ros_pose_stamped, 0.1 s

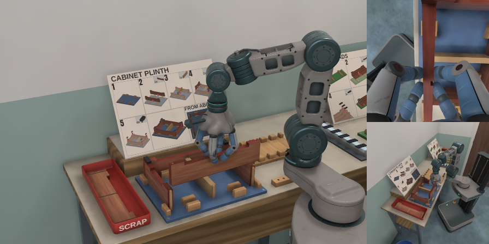R 430 -46 163, -1 -1 -100, 1 -100 1, 23, tips 0 -20 156, 22 0 157, 0 22 157, -20 0 156. Base. Camera 140 1167 885, 28 -85 -44, -95 -31 -1
pose: {position: {x: 0.4297, y: -0.0460, z: 0.1632}, orientation: {x: 1.000, y: 0.006, z: -0.003, w: 0.004}}
gripper: {position: 0.0229}
thumb: {thumb_x: 0.0000, thumb_y: -0.0201, thumb_z: 0.1562}
index: {index_x: 0.0221, index_y: 0.0000, index_z: 0.1566}
middle: {middle_x: 0.0000, middle_y: 0.0218, middle_z: 0.1568}
ring: {ring_x: -0.0204, ring_y: 0.0000, ring_z: 0.1564}
base: {forward: 0.0000, left: 0.0000, turn_left: 0.000}

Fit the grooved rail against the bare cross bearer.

pose: {position: {x: 0.4302, y: -0.0441, z: 0.1519}, orientation: {x: 1.000, y: -0.005, z: -0.001, w: 0.001}}
gripper: {position: 0.0085}
thumb: {thumb_x: 0.0000, thumb_y: 0.0029, thumb_z: 0.1432}
index: {index_x: -0.0137, index_y: 0.0000, index_z: 0.1325}
middle: {middle_x: 0.0000, middle_y: -0.0147, middle_z: 0.1323}
ring: {ring_x: 0.0147, ring_y: 0.0000, ring_z: 0.1323}
base: {forward: 0.0002, left: 0.0000, turn_left: 0.000}
